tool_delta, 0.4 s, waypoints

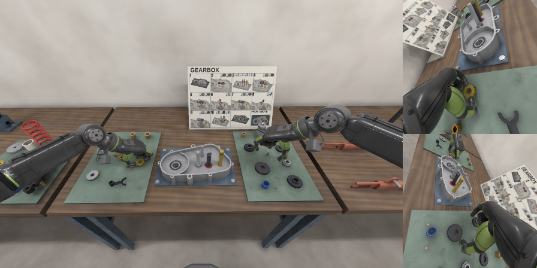R 240 448 375, 0 100 0, -83 0 56, 44, tips 15 6 120, 15 87 121, 6 44 74, -10 40 66, -21 39 59. L -251 544 401, -3 100 -2, -86 -3 -51, 16, tips 17 -25 106, 17 -68 107, 6 -45 64, -10 -42 58, -22 -41 52. Base. Head 0 43. Camera 542, 0 68 73, 100 0 0

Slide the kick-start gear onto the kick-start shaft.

R500500500500500500501t500500500i500500500m500500500r500500500l500500500 L501501484500500500485t500497499i501503499m500500500r500500500l500501501 B500500500 E501500
